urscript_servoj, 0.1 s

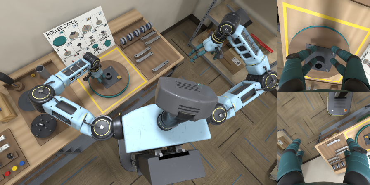R joints 116 71 -82 113 -68 115 138, 376 -303 1192, 0 0 -100, 0 100 0, 112, tips 19 -66 131, 19 66 131, -19 66 131, -19 -66 131. L joints 95 62 -112 106 -93 71 89, 456 280 906, 1 -1 -100, 72 69 0, 36, tips 19 26 131, 19 -26 131, -19 -26 131, -19 26 131. Torso joints 732. Base. Camera -24 165 1861, 33 -14 -93, -16 -98 9
servoj([2.0206, 1.2400, -1.4380, 1.9771, -1.1860, 2.0112, 2.4056]) # right
rq_move(0) # right
set_thumb([0.019, -0.066, 0.131]) # right
set_index([0.019, 0.066, 0.131]) # right
set_middle([-0.019, 0.066, 0.131]) # right
set_ring([-0.019, -0.066, 0.131]) # right
servoj([1.6497, 1.0741, -1.9513, 1.8521, -1.6288, 1.2443, 1.5463]) # left
rq_move(173) # left
set_thumb([0.019, 0.026, 0.131]) # left
set_index([0.019, -0.026, 0.131]) # left
set_middle([-0.019, -0.026, 0.131]) # left
set_ring([-0.019, 0.026, 0.131]) # left
set_torso([0.732])
set_base([0.000, 0.000, 0.0000])

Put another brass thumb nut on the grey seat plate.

servoj([2.0220, 1.2380, -1.4375, 1.9755, -1.1858, 2.0136, 2.4062]) # right
servoj([1.6553, 1.2752, -2.0008, 1.8274, -1.6433, 1.2172, 1.3282]) # left
rq_move(172) # left
set_thumb([0.019, 0.027, 0.131]) # left
set_torso([0.731])
set_base([0.000, 0.000, -0.0004])
